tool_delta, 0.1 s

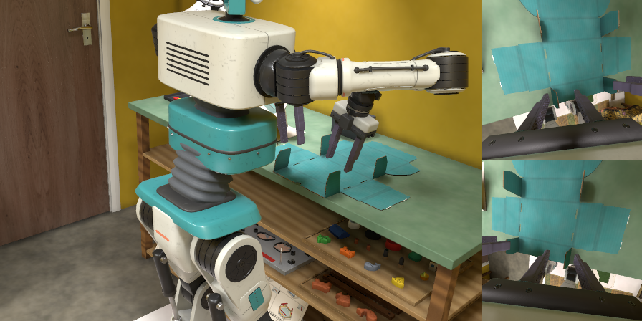R 309 621 1451, -15 97 20, 61 25 -75, 62. L 186 620 1602, 16 97 -19, 62 -25 -75, 64. Base. Camera 722, 2 40 92, 100 -4 0

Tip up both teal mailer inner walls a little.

R533556479488499500502 L532443480513500501500 B500500500
